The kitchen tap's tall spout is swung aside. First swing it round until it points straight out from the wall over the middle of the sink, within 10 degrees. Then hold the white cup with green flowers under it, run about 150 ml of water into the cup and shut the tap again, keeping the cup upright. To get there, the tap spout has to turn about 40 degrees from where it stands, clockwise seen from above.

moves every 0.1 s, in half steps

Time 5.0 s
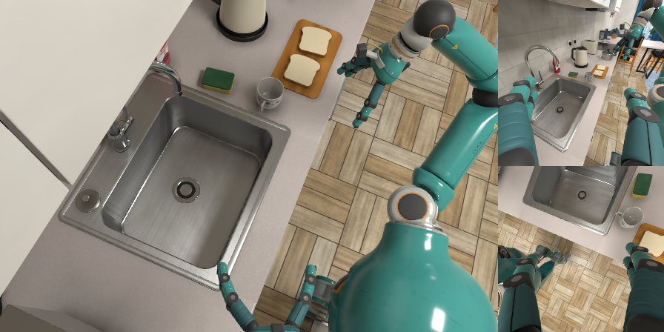C567 R570690379462592488494511599126t500425646i512574647m488574647e651683379 L518670276497526596600503503126t500575645i512426647m488426647e495705170

Rt500501500i500499500m500499500
R475504504500502503500t500509500i500491500m500491500
R439508510499506504500t500512500i500488500m500488500
R408512516501508506500t500511500i500489500m500489500
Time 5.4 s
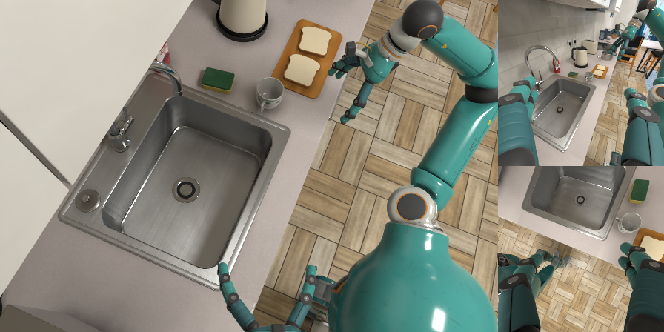C567 R562691381459591489497511599112t500435646i512564647m488564647e647683382 L518670275497526596600503503126t500575645i512426647m488426647e495705170

R395514516501510506500t500508499i500490499m500490499
R392514517501510508500t500507500i500489500m500489500
R393514520503510510500t500506500i500489500m500489500
R393514520504510512500t500506500i500488500m500488500e374566546
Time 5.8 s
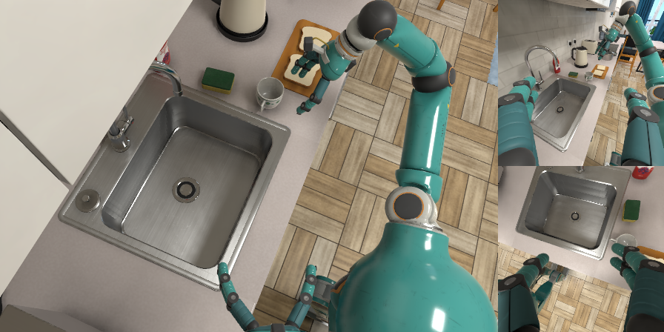C567 R538694385454588493503509600091t500443646i512551647m488551647e622693396 L518670276497526596600503503126t500575645i512426647m488426647e495705170

R391516519502510514500t500507500i500490500m500490500e403544522
R394516518504508518500t500508500i500496500m500496500
R394516518505506521500t500508500i500497500m500497500
R396518522505504523500t500502500i500499500m500499500
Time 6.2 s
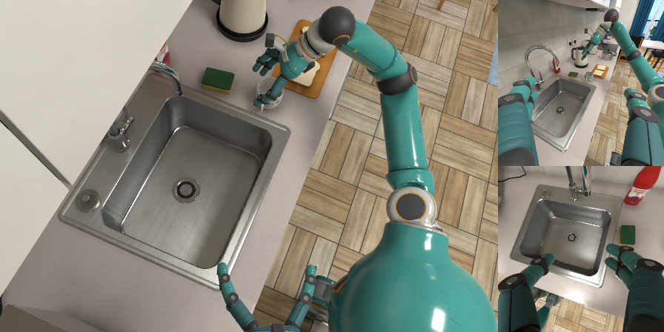C567 R515698389442582498508508599076t500452646i512544647m488544647e603701399 L518670276497526596600503503126t500575645i512426647m488426647e495705170

R397522525508502527500t500505500i500492499m500492499
R399522524508502530500t500501500i500499500m500499500
R401522525510502531500t500504500
R407522525511502530500
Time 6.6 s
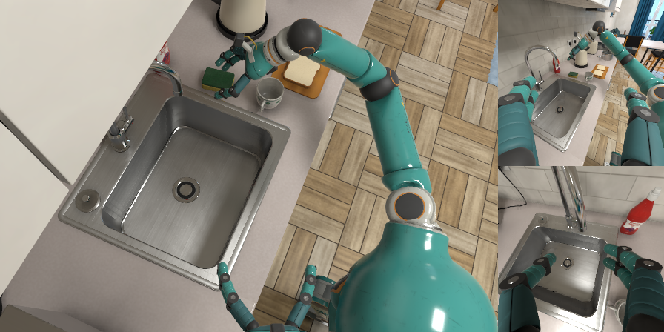C567 R493702395427568503508504600071t500454646i512542647m488542647e594708399 L518670276497526596600503503126t500575645i512426647m488426647e495705170

R412522524511502530500
R438514518508502523500
R474506509505500511500
hold
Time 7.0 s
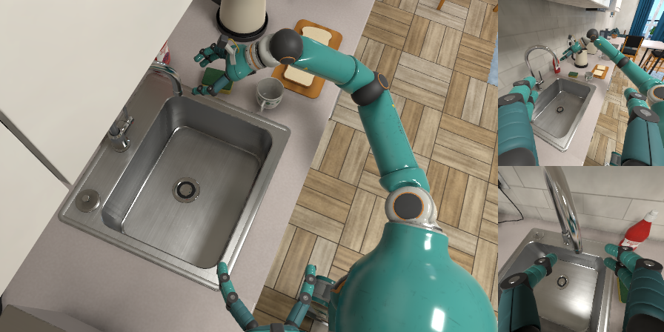C567 R482704398419559506508500600070t500456646i512543647m488543647e590713399 L518670276497526596600503503126t500575645i512426647m488426647e495705170

hold
R496504499i500499500m500499500
R473518496t500509500i500491500m500491500
R453532494t500511500i500488500m500488500
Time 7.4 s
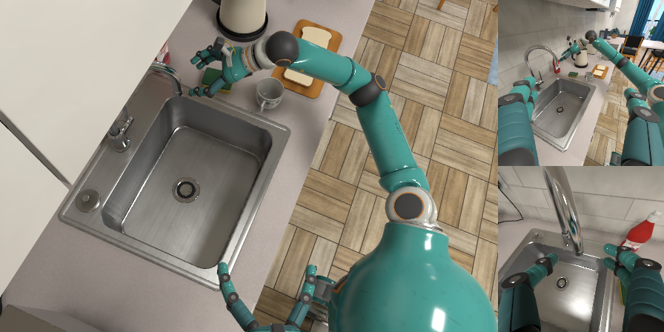C567 R478707397419558507508500600063t500459646i512539647m488539647e589714398 L518670276497526596600503503126t500575645i512426647m488426647e495705170

R450534494t500511500i500488500m500488500
R456530496t500512500i500488500m500488500
R464524499t500513500i500488500m500488500
R469522502t500513500i500488500m500488500
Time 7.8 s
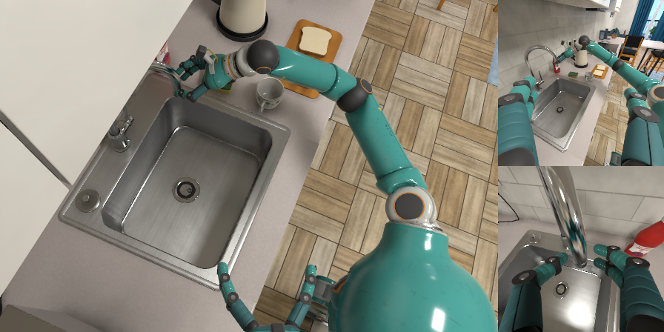C567 R469713397419559506508500600033t500474646i512525647m488525647e581718396 L518670276497526596600503503126t500575645i512426647m488426647e495705170

R482514502t500504499i500497499m500497499
Rt500509497i500492498m500492498
R500500500t500504499i500498499m500498499
Rt500510498i500493499m500493499
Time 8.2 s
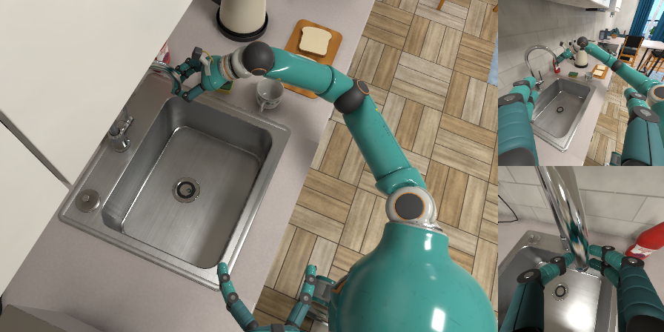C567 R468714397419558507508500600020t500481645i512518646m488519646e579718396 L518670276497526596600503503126t500575645i512426647m488426647e495705170

Rt500513495i500491497m500490497
R501500498500502500500t500513495i500491497m500489497
R506500485500506500500t500511496i500492498
R511500466500510500500t500508497i500494499m500492498
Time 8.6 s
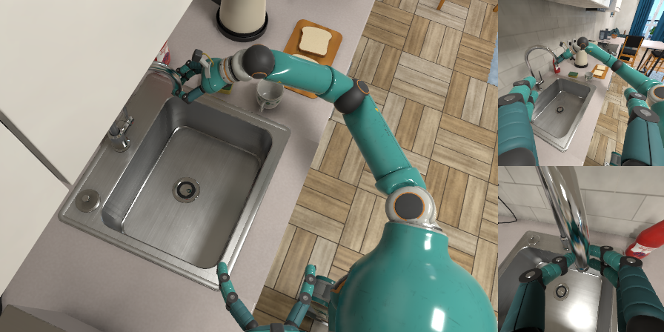C567 R468714395419558509511500599017t500483645i512516645m488518646e579718396 L518670276497526596600503503126t500575645i512426647m488426647e495705170

R512500452500516500500t500507498i500496499m500494498
R509500445498518499500t500506498i500497499m500495499
R507500439498520499500t500505498i500498499m500496499
R503500433501522498500t500504499i500499500m500497500
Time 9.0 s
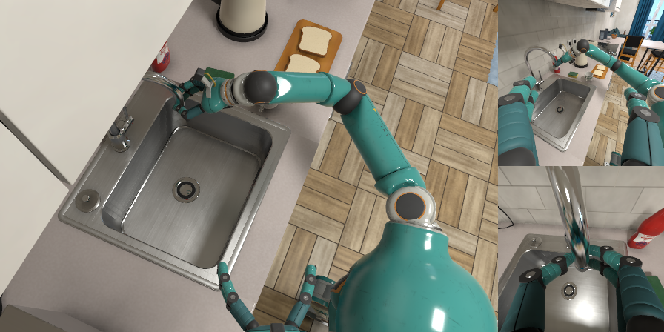C567 R470714383422559521525500597018t500482645i512517646m488518646e577718395 L518670276497526596600503502126t500575645i512426647m488426647e495705170

R497500432501522498500t500503499m500498500
R492500438500518500500i500499500
R491500447498516499500t500501499
R490500456498514499500t500501500i500500499m500498500
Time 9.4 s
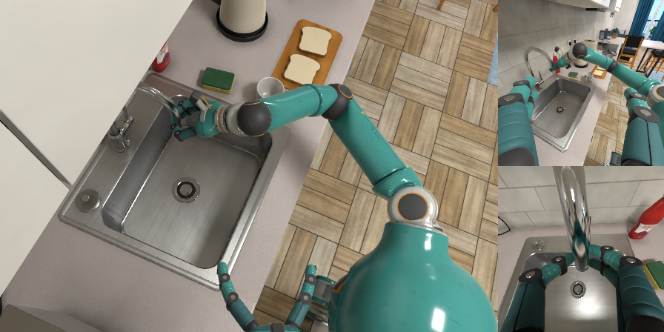C567 R469714371426559531539500592019t500482645i512517646m488519647e567716390 L518670276497526596600503503126t500575645i512426647m488426647e495705170

R488500462500512500500m500499500
R489500467500510500500t500501500m500498499
R492502480500508500500i500499500
R497500493m500497499
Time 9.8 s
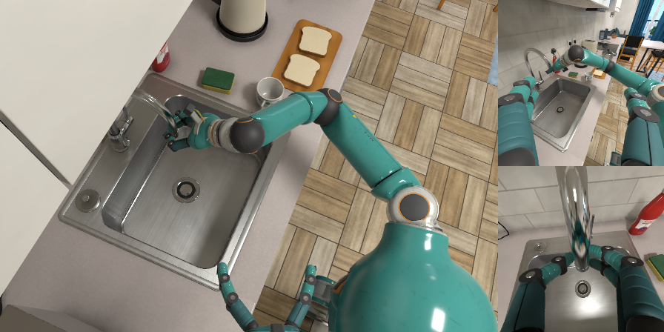C567 R467714365428559536545500589019t500482645i512518646m488519646e561715385 L518670276497526596600503503126t500575645i512426647m488426647e495705170

Rt500502499
Rt500503499m500496499
R503500500t500502499m500497499
R510494497t500501500m500499500
R519486494t500499500i500501500m500501500
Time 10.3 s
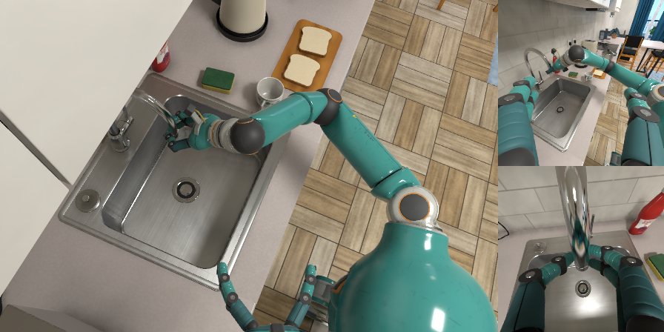C567 R468714365428559536545500589020t500481645i512518646m488518646e561715386 L518670276497526596600503503126t500575645i512426647m488426647e495705170

R530480492498498499500t500498500i500502500m500503500
R538480495t500496500i500503500m500505500
R549480500497496498500t500492500i500507500m500508500
R559482507495494497500t500485500i500515500m500515500
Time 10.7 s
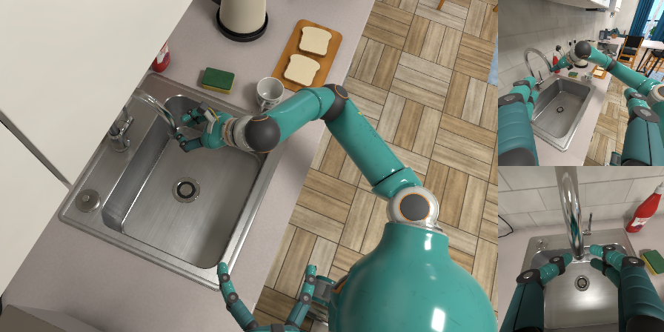C567 R476709364428560534543501590027t500477645i512521646m488522646e565713388 L518670276497526596600503502126t500575645i512426647m488426647e495705170

R576490524493490493500t500479500i500522500m500521500
R587500540491486491500t500474500i500527500m500526500
R590512556489484492500t500473500i500529500m500528500
R586522566490482490500t500471500i500527500m500527500
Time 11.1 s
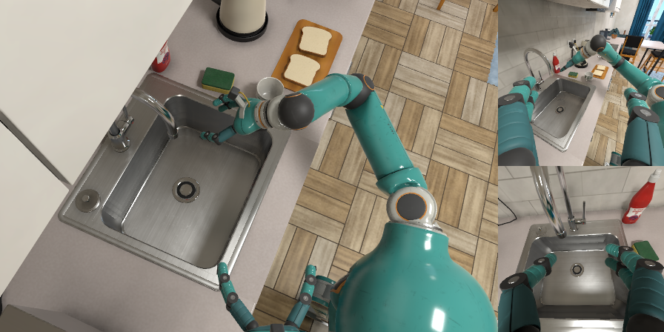C567 R494709371428565523535505594082t500450646i512549647m488549647e584713397 L518670276497526596600503502126t500575645i512426647m488426647e495705170

R574526565493482493500t500477501i500525500m500520501
R563528560495484494500t500485500m500513500
R553526553496486495500t500493499m500509499e618466500
R540522543498490496500t500496499m500505499e589464492
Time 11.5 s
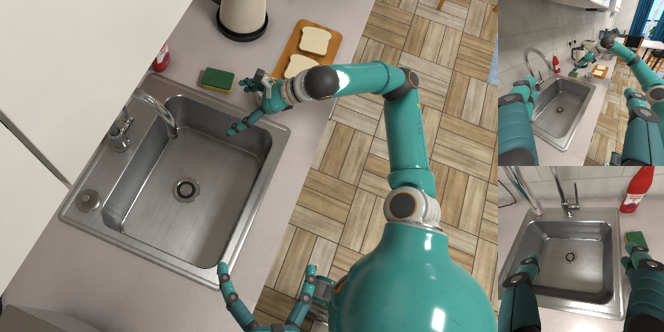C567 R508715384429569512523507597126t500427646i512573647m488571647e612709400 L518670276497526596600503502126t500575645i512426647m488426647e495705170

R531520536498492496500t500498499e562482492
R527520531498492496500e537520499
R528520532498492499500
R536530545498488499500
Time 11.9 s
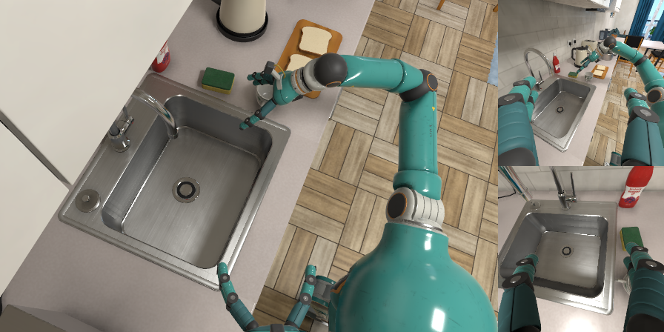C567 R514719391430571506517508598126t500425646i512574647m488574647e621711400 L518670276497526596600503502126t500575645i512426647m488426647e495705170

R550538565500484497500
R561548577501480498500
R563554581503478500500
R563556581503478502500
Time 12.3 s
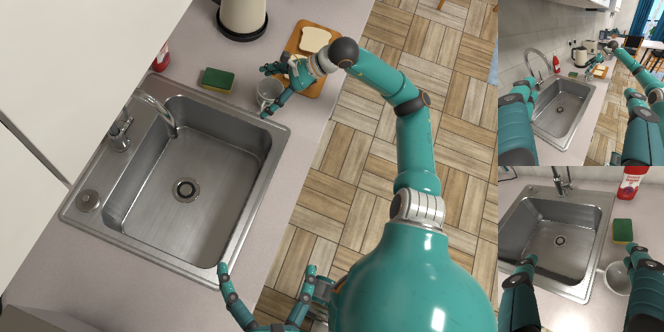C567 R526729406430571496503508600126t500425646i512574647m488574647e627732399 L518670276497526596600503502126t500575645i512426647m488426647e495705170

R561556580505478503500
R561556577507476505500
R560554574505476506500
R561550570506476509500
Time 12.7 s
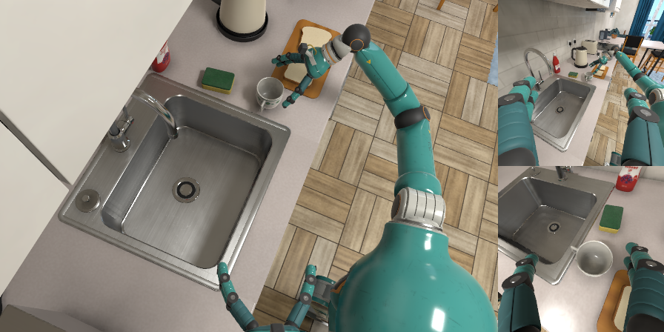C567 R540741422428568486485504599126t500425645i512574647m488574647e632744395 L518670276497526596600503502126t500575645i512426647m488426647e495705170

R560544564507478510500
R546532545504484508500
R522516521
R504504505503498500500
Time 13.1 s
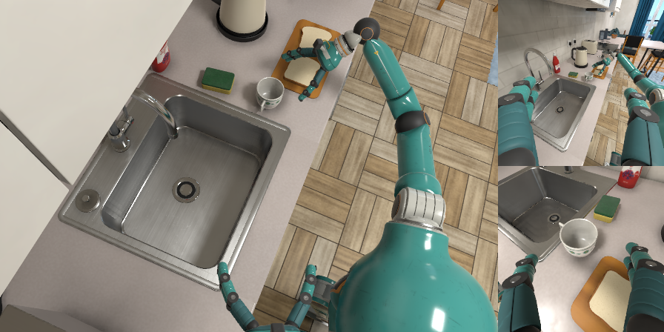C567 R549748432427565479473501596126t500425646i512574647m488574647e634747394 L518670276497526596600503502126t500575645i512426647m488426647e495705170

hold
hold
R473524490t500509500i500492500m500491500
R447546482t500512500i500488500m500488500
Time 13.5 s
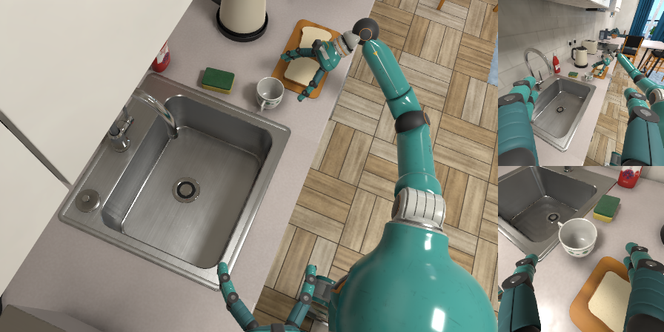C567 R547750431427565480473500596126t500427646i512572647m488572647e633748394 L518670276497526596600503503126t500575645i512426647m488426647e495705170

R441552480499500502500t500511500m500488500e472534495
R447544485t500508499i500490499m500489499
R456538486t500507500i500490500m500489500
R464530489t500506500i500489500m500488500
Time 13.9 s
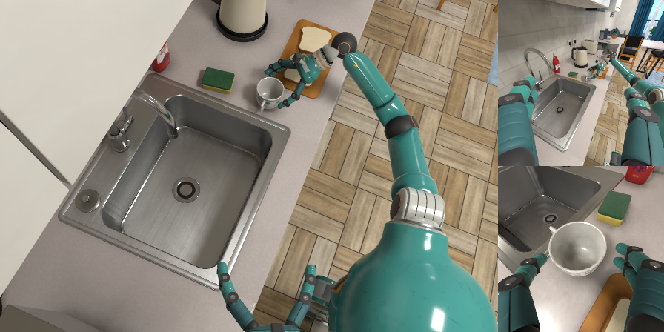C567 R536760428427565479472500596099t500440646i512557647m488556646e628754393 L518670276497526596600503503126t500575645i512426647m488426647e495705170

R477520494t500506500i500489500m500488500
R490510497t500507500i500489500m500488500
R496506499t500507500i500489500m500489500
Rt500508500i500490500m500495500
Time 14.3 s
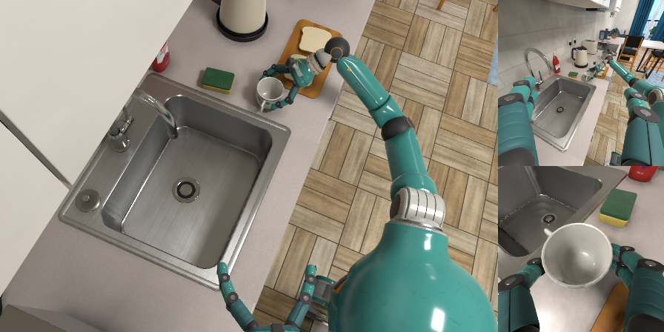C567 R532763427427565479472500596079t500447646i512544647m488543647e626755392 L518670276497526596600503503126t500575645i512426647m488426647e495705170

Rt500496500i500495500m500501500
Rt500499500i500500499m500499500
Rt500507500i500496499m500493499
Rt500516500i500490499m500488499
R500496497t500520499i500486498m500485498 L504502505498498499500
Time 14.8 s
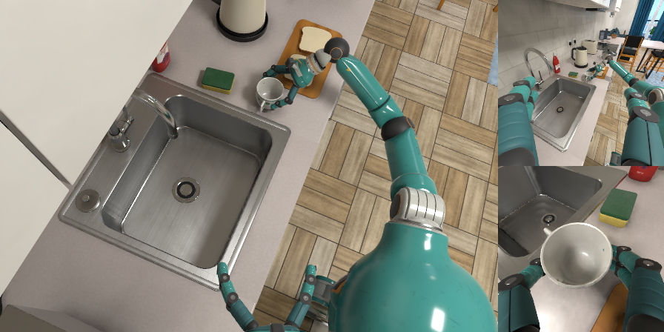C567 R532763427427565479473500596075t500449646i512540646m488542646e626755392 L518670276497526596600502503126t500575645i512426647m488426647e495705170

R501480496m500486499 L524510529490488497500e482466543
R503460490t500521498i500484498m500483498 L548518554482478494500e467434599
R505452472500496500500 L561520570479472492500e478402621
R510456451500492500500 L563522574477470491500e500386625
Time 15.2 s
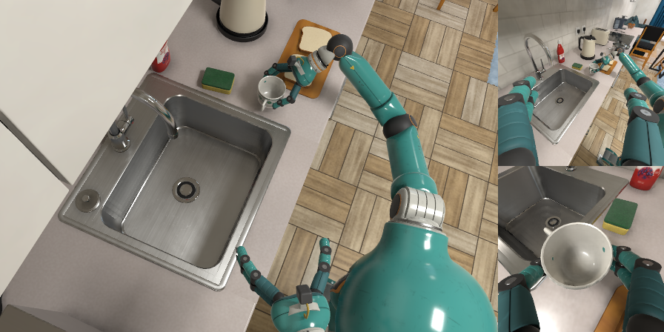C567 R533755422427565478471500596074t500449645i512540646m488541646e627753393 L527674287483540590598499518126t500575645i512426647m488426647e490692187

R514464424500486500500 L562526571477470491500
R517474404500482500500 L563532574476472488500
R518486398497478500500 L559544576479474488500
R519492393497476500500e513524485 L555556578483476490500
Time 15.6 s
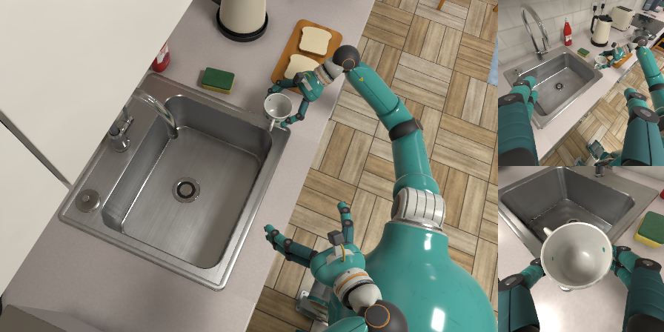C567 R536751402431565468458500591074t500449645i512540646m488541646e631754392 L540683303470556577592496538126t500575645i512426647m488426647e496671215

R519496391500476500500 L546570574487484494500
R520500389500474500500 L537580568491490496500
R519504391497472500500 L527590563493496495500
R518506398497472500500 L518594557497500498500
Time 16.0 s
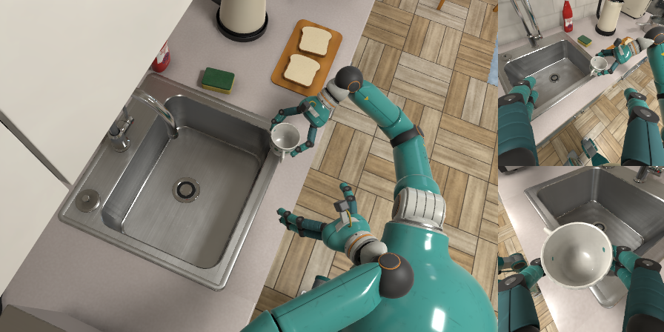C567 R541751378438565456442500582074t500449645i512540646m488541646e634759388 L548701318467562571590496544126t500575645i512426647m488426647e502669237

R516514408498472499500 L512600552499506502500
R515518420500476500500 L508602547502510504500
R511524439500482500500 L503606544505512503500
R508528457497486500500 L500606542505512503500
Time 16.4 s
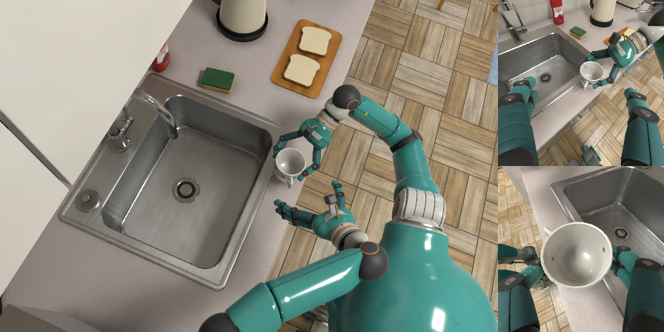C567 R544756362446565447430500571074t500449645i512540646m488541646e635763386 L550724328471560574593498538126t500575645i512426647m488426647e501681249

R504530473497490500500 L497606539505512506500
R504530483500494500500 L497602539505514506500e493554524
R503526492500496500500 L497596535505514503500e498550520
R501524496e503508492 L498582530505510503500e496550519
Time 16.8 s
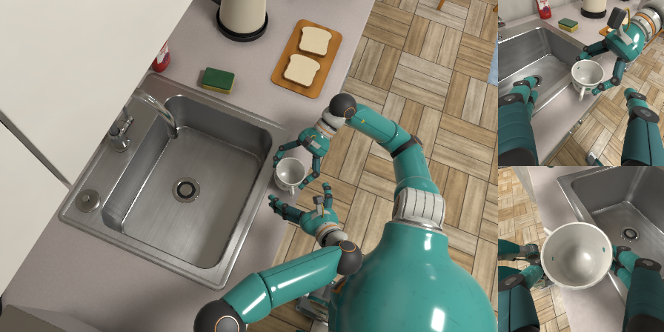C567 R544762359448564444427500568074t500450645i512540646m488541646e636766383 L549745335476557579596500529126t500575645i512426647m488426647e499694255

Re501508491 L499550519503506502500
R500504500
L500502500
hold
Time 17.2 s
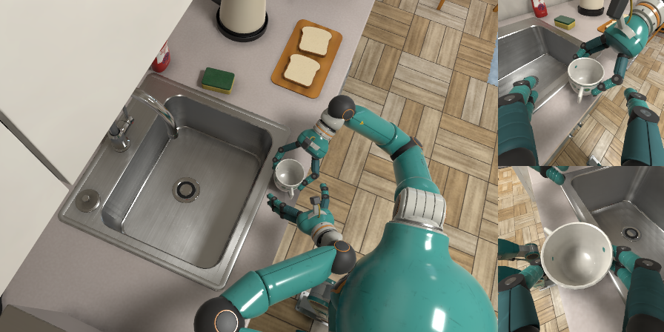C567 R544763358448564444427500568074t500450645i512540646m488541646e636768382 L550749337477556580596500527126t500575645i512426647m488426647e499698256

Rt500515500i500488499m500487499
Rt500505500i500496500m500496500
R502498501t500499500i500501500m500501500
R504496505t500498500i500502500m500502500
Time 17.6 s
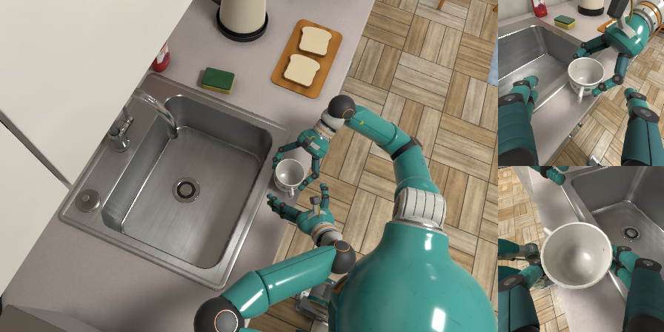C567 R544763359448565444427500568077t500448645i512541647m488542646e636767382 L549749337477556580596500527126t500575645i512426647m488426647e499698256

R507492507t500497500i500503500m500503500
R510488510t500496500i500504500m500504500
R512486514t500490500i500515500m500514500
R514482515i500516500m500515500
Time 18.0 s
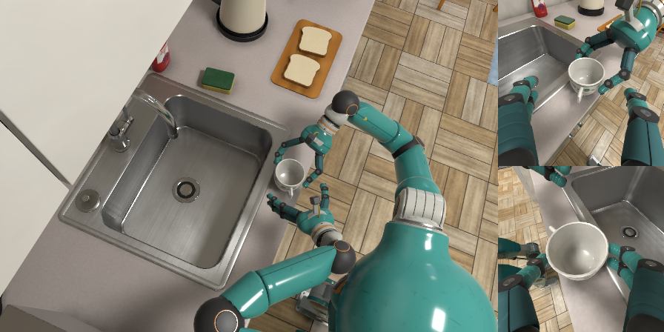C567 R547760361448564444427500568092t500441645i512550647m488551647e637766383 L549749337477556580596500527126t500575645i512426647m488426647e499698256

R516478519t500496500
R521474522
R525470527
R530462534
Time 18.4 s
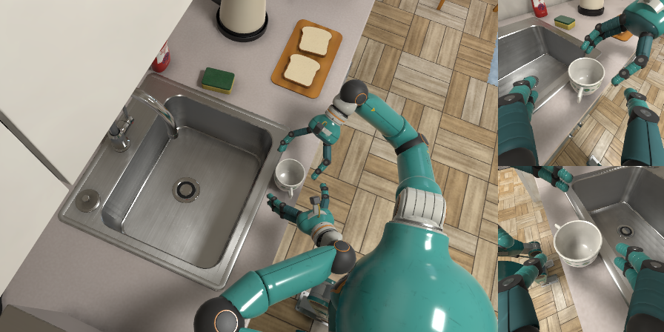C567 R552754366448564444427500568103t500439645i512559647m488559647e639763384 L549749337477556580596500527126t500575645i512426647m488426647e499698256

R533460536
R523472523
hold
hold
hold
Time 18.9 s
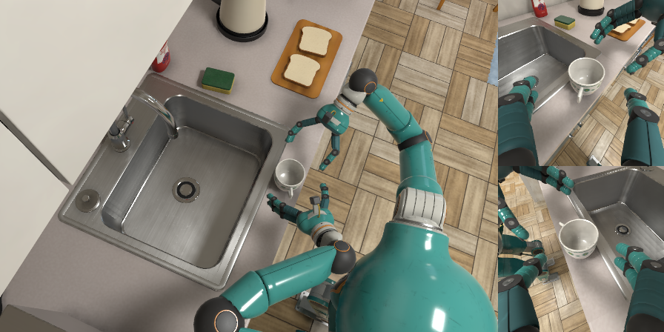C567 R555749370448564444427500568103t500439645i512559647m488559647e640760385 L549749337477556580596500527126t500575645i512426647m488426647e499698256

R461488509496508502500t500512500i500492500m500491500 L498524528500504500500t500492500i500509500m500509500
R421476518490518503500t500515500i500488500m500488500 L493550554500506500500t500488500i500512500m500512500
R401470523486522502500i500488500m500488500 L489554561t500489500i500511500m500511500
R398466523485524504500t500506500i500488500m500488500 L490544552500504500500t500491499i500511499m500511499
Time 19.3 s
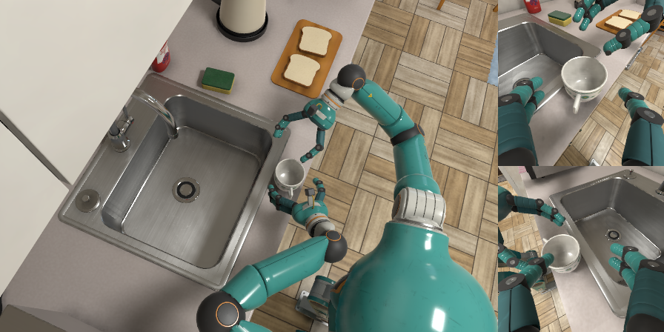C567 R542745374442560446434504575080t500452645i512549647m488549646e632757390 L548757346479556580597500525110t500564646i512437647m488437647e500704260

R396464522485526507500i500488500m500488500 L493534544t500493500i500511500m500511500
R396466522487526508500t500502500i500488500m500488500 L491526537500502500500t500494500i500511500m500511500
R393470523488524506500t500505500i500488500m500488500 L494518525t500494500i500512500m500512500
R392472524491524506500t500508500i500490500m500494500 L496510512t500493500i500512500m500512500
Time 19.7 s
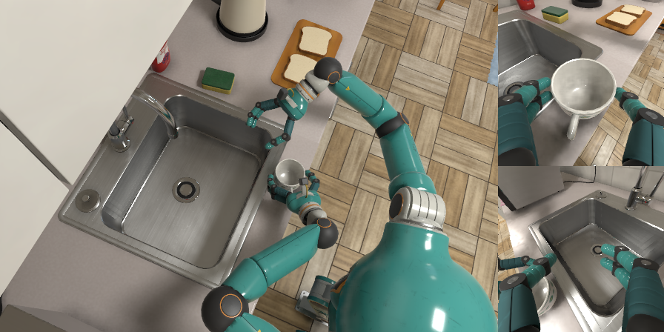C567 R519738379430553451448509585064t500455645i512536647m488536647e619752395 L547763354480556580597500524090t500557646i512450647m488450647e501709263

R391472523494526505500t500510500i500495500m500495500 L499504504t500493500i500512500m500512500
R392474521497526505500t500512500i500496500m500496500 Lt500492500i500505500m500505500
R389478522499526504500t500502500i500497500e422478503 Lt500498500i500505500m500498500
R388484523500526503500t500507499i500492499m500491499e414480498 Lt500496501m500504500
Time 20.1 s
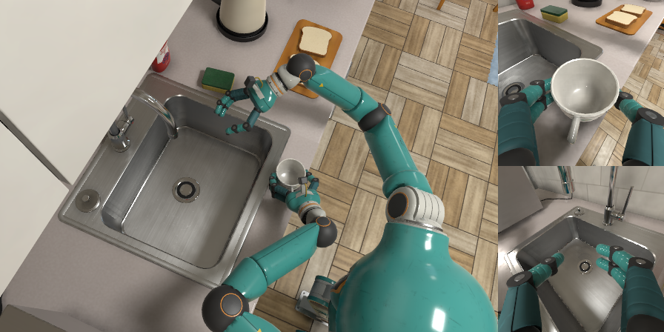C567 R495732384421549463463511592047t500466646i512530647m488530647e603746397 L547764355481556581597500523077t500552646i512458647m488457647e502710263

R388488523504526501500t500502500i500499500m500499500e413480492 Lt500489500i500509499m500511499
R388488523507526500500t500509499i500495499m500496499 Lt500482499i500514498m500516498
R388492523507524497500t500501500i500503500m500503500 Lm500514498
R387496525508524496500 Lt500480498i500517498m500517498
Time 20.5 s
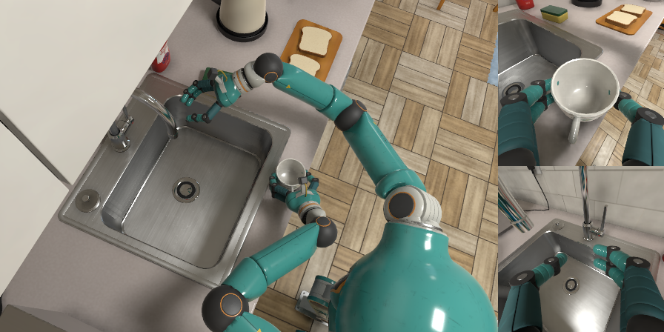C567 R471730390416551479480508598037t500472645i512526646m488526646e583740394 L547764355481556581597500523075t500550646i512459646m488458646e502710263

R389498525511526495500
R392500524511524495500
R398500523509522494500
R410502520507520493500
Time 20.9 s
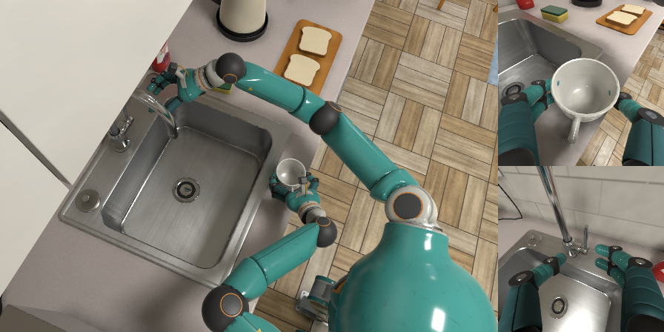C567 R449729396417555496497502600042t500470645i512529646m488529646e563731386 L547764355481556580597500523074t500551645i512460647m488459646e502710263

R444502510
R480502503503506500500
R499502502 L502500501
hold
